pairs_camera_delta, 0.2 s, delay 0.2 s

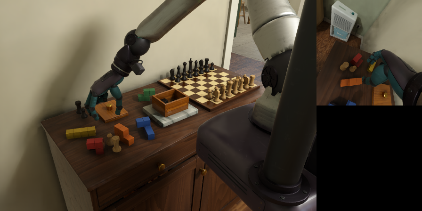R -161 24 801, 1 86 51, -94 18 -29, 52, tips 15 14 124, 23 81 125, 6 81 125, -10 40 66, -22 39 59. Base. Camera 537, -1 -86 -51

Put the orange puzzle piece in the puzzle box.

position x=+25 y=+17 z=+29 rotation rx=-0.2 ry=-14.9 rz=-8.7 grip=-7 thumb thumb_x=+0 thumb_y=+3 thumb_z=+0 index index_x=+0 index_y=-3 index_z=+0 middle middle_x=+0 middle_y=-4 middle_z=+0 ring ring_x=+0 ring_y=+0 ring_z=+0 little little_x=+0 little_y=+0 little_z=+0 | base forward=+0 left=+0 turn_left=+0.0
